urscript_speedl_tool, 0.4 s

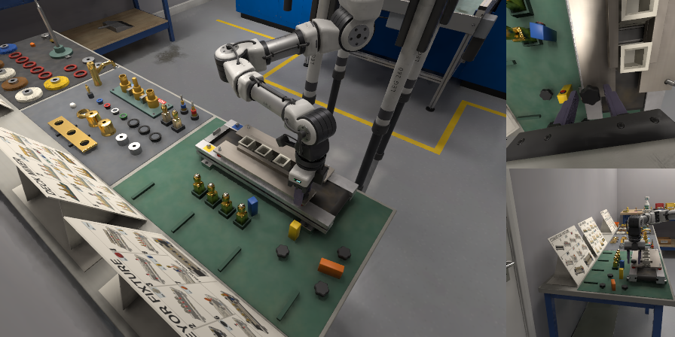R 130 615 487, 0 100 0, 54 0 84, 46. Base. Camera 715, 0 73 69, 100 0 0

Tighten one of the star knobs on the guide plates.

speedl(in_tool([0.000, -0.001, -0.003, 0.00, 0.00, -1.23]), a=5)
rq_move(148)
set_base([0.000, 0.000, 0.000])
